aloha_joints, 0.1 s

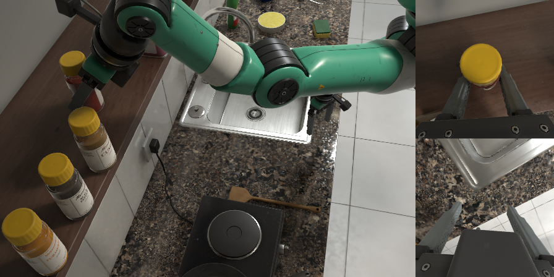R joints -31 40 15 0 -55 31, 336 3 94, 0 0 -100, 0 -100 0, 80. L joints 69 96 47 -156 109 -24, 297 712 757, 54 32 -78, 51 -86 0, 42. Torso joints 626. Base. Camera -239 828 1224, 54 -34 -77, -62 -78 -8
[1.207, 1.684, 0.813, -2.716, 1.905, -0.413, 0.53, -0.543, 0.693, 0.263, 0.000, -0.956, 0.543, 1.00, 0.626, 0.000, 0.000, 0.000]

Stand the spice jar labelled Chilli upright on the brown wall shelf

[1.208, 1.679, 0.820, -2.714, 1.906, -0.411, 0.40, -0.543, 0.698, 0.253, 0.000, -0.950, 0.543, 1.00, 0.626, 0.000, 0.000, 0.000]
